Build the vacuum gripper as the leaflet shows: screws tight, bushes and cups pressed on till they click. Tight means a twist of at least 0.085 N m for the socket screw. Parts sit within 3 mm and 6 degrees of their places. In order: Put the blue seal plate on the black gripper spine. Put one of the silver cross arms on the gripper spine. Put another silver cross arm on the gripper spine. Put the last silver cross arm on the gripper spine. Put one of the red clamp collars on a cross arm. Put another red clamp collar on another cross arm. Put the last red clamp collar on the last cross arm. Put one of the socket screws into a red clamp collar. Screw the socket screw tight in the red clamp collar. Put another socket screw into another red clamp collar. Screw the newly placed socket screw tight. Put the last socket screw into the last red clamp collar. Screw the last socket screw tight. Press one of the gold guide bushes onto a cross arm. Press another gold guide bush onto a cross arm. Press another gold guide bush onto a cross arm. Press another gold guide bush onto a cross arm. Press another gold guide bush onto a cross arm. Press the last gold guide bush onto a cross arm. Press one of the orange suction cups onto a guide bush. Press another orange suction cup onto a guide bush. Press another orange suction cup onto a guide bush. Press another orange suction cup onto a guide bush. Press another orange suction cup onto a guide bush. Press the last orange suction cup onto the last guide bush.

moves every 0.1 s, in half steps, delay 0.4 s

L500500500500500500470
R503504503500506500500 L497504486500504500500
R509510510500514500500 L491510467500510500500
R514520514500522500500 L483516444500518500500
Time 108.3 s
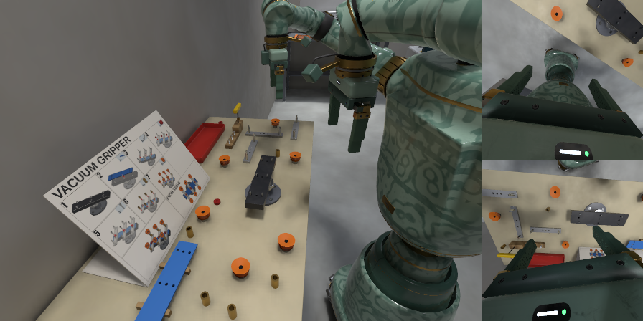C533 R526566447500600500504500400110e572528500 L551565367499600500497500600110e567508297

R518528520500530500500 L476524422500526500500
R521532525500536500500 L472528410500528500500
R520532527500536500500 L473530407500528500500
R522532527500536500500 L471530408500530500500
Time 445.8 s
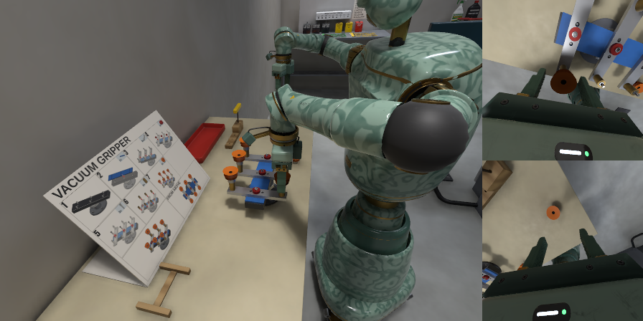C533 R543596531500600500561500579064e599557575 L522606382499600500519500598064e557539320

L532452534499504497500
L551470558497506497500
L558486573498506495500
L558498579498506495500
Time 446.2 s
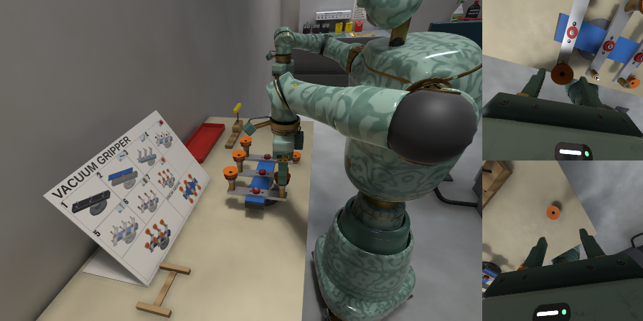C533 R543596531500600500561500579064e599557575 L523599383499600500520500598064e558536320

L552508584500506496500
L546514588500506496500
L539518589500506496500
L529524592500506494500
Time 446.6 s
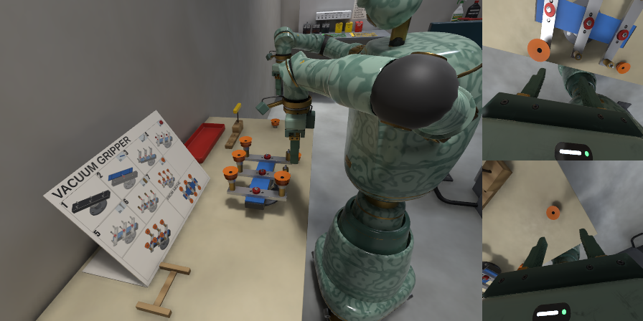C533 R543596531500600500561500579064e599557575 L534593396502600498524501597064e555527327

L520528593502506494500
L514532593501506496500
L508538593501504496500
L500542592501506496500
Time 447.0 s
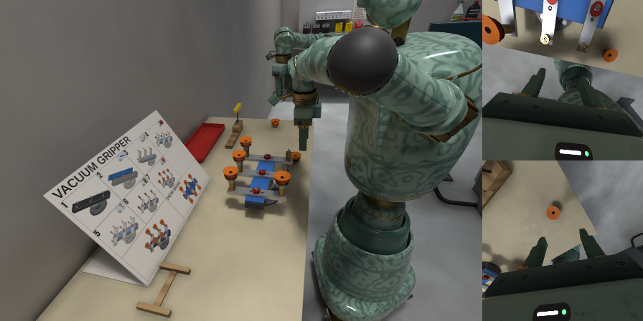C533 R543596531500600500561500579064e599557575 L543596416504600496529502596064e545522346

L496550584501506496500
L493558574501506496500
L491558557
L494548532503504499500
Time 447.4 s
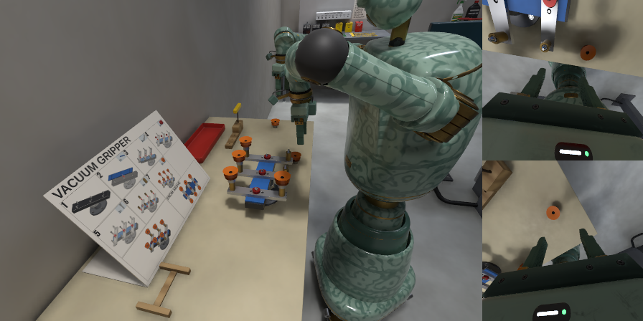C533 R543596531500600500561500579064e599557575 L546604436508600495533502595064e537524368

L497532514
hold
L500504500
hold
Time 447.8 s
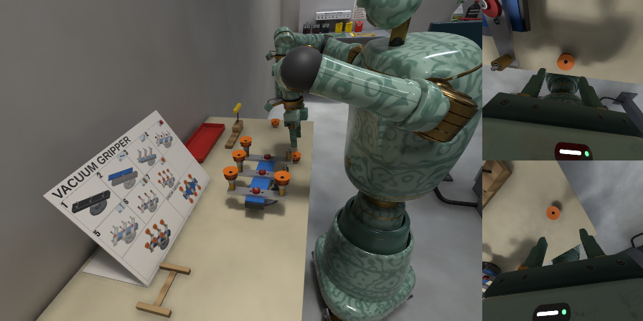C533 R543596531500600500561500579064e599557575 L544615451511599494536501593064e533533386

hold
hold
L498522499
L496548499
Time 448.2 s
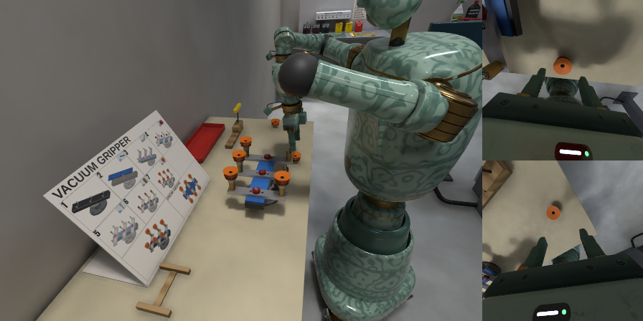C533 R543596531500600500561500579064e599557575 L544618452511599495537500593064e532537388

L501560498
L503560497
L505546498
L505530498
L503514499
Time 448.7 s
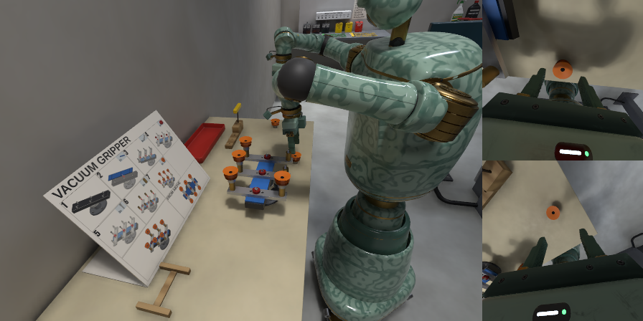C533 R543596531500600500561500579064e599557575 L543624452511599495537500593064e531541388

L500504500
hold
hold
L503498499500500500460
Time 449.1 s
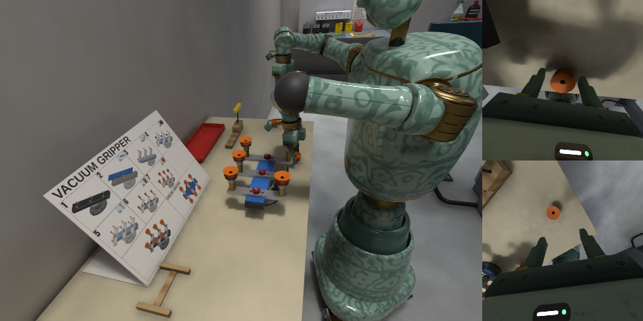C533 R543596531500600500561500579064e599557575 L544635451511599495537500593064e530547390

L501498498500500500460
L500500500500500500460
L500500500500500500490
L502496501500500500490
L503480499500500500490
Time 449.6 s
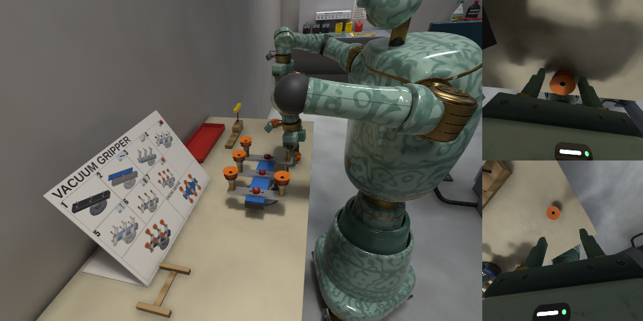C533 R543596531500600500561500579064e599557575 L544635451511599495537500593052e529548390

L501458496500500500490
L503434486500500500490
L508418473500500500490
L510418457
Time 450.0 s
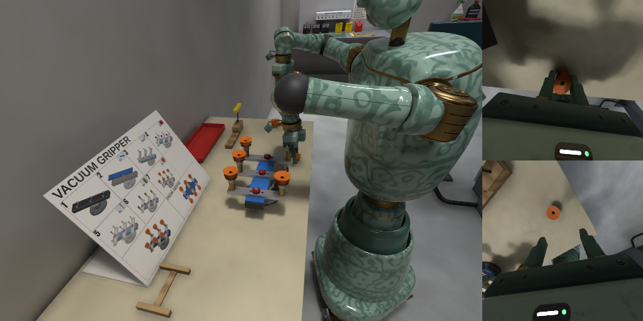C533 R543596531500600500561500579064e599557575 L544635451511599495537500593027e530548390

L513424443
L510434429499500497500
L502442420
L491450415
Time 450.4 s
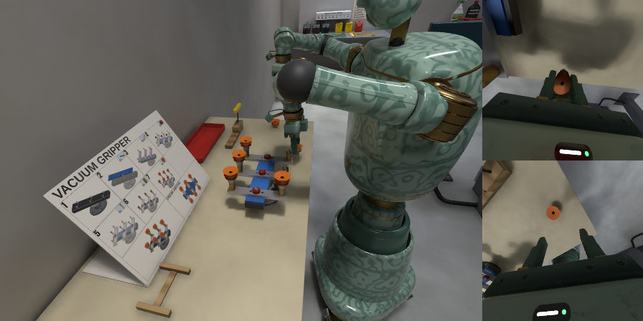C533 R543596531500600500561500579064e599557575 L545621448510599496537500593026e531538385

L480458416
L465466418
L451472420
L441480429
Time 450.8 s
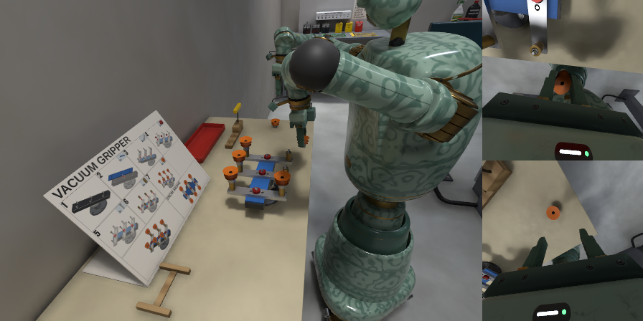C533 R543596531500600500561500579064e599557575 L546607433511599496537500593026e535527368

L438486438497502501500
L444490455499502502500
L461494473
L480498486
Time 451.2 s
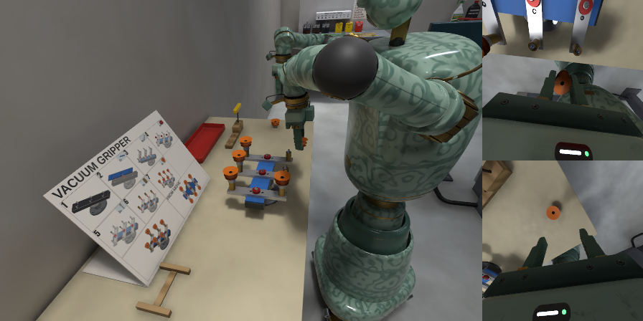C533 R543596531500600500561500579064e599557575 L539599415511599496537500593026e542525348

hold
hold
hold
hold
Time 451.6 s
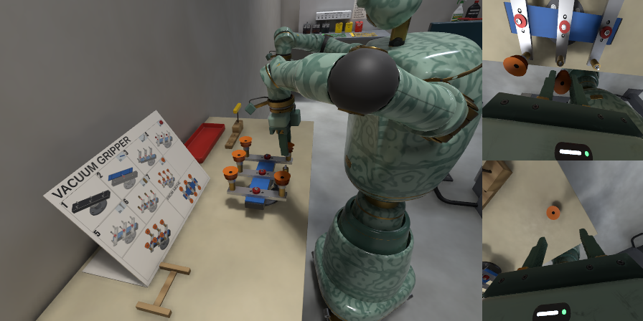C533 R543596531500600500561500579064e599557575 L528596405511599496538500593026e545528340

L505518498
L510536495498500499500
L508536497
L503526497500500500490
L503520499500500500490
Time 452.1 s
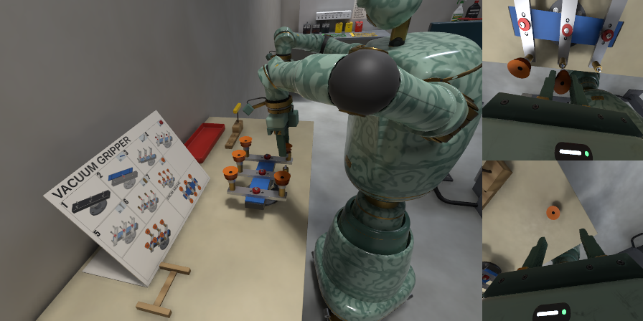C533 R543596531500600500561500579064e599557575 L527596404511599495538500593026e545528340

L502514501502500501490
L503510499500500500490
L503504499500500500490
L503500499500500500490
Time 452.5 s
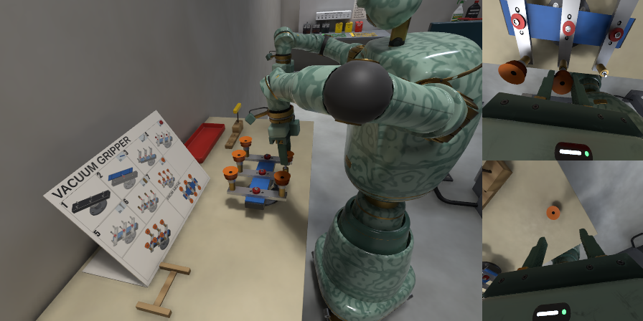C533 R543596531500600500561500579064e599557575 L528604404511599495538501593033e543531340

L503500499500500500490
L503500499501500498490
L503500499501500498490
hold
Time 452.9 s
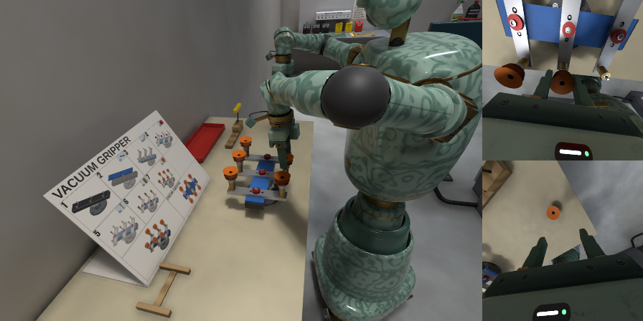C533 R543596531500600500561500579064e599557575 L528606404511599495538501593039e542533340

hold
L503506499
L503512499
L503516499
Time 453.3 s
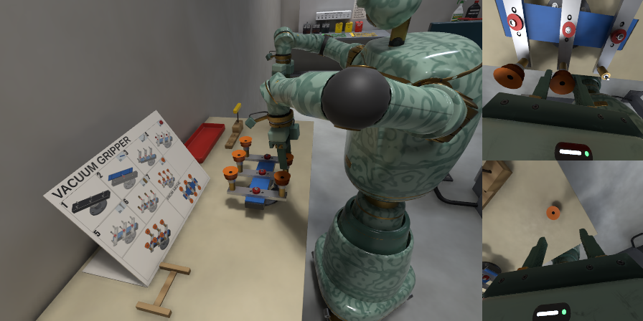C533 R543596531500600500561500579064e599557575 L528606404511599496537500593041e542533339

L503520499
L503522497
hold
hold
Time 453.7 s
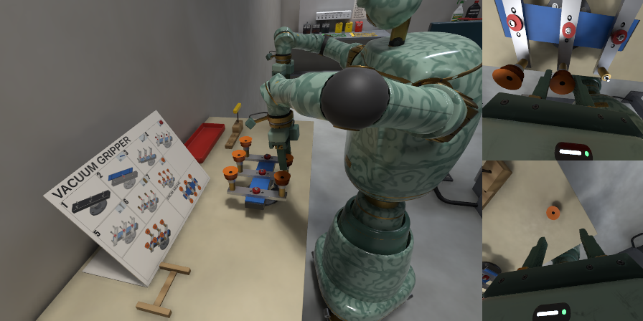C533 R543596531500600500561500579064e599557575 L528607404511599495537501593041e542533340

hold
L503514497
L503508497
L503502499
L503496499
L503494499
hold
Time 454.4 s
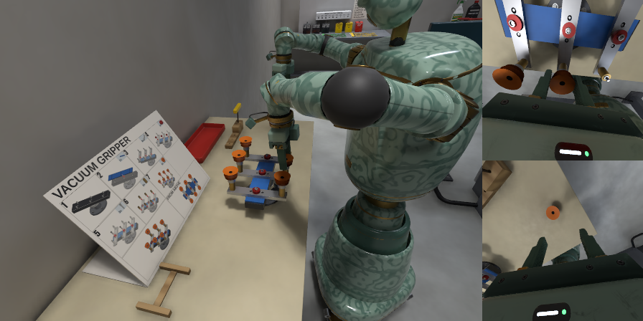C533 R543596531500600500561500579064e599557575 L528607404511599495537501593041e542533340

hold
L503494499501500498523
hold
L503496499
hold
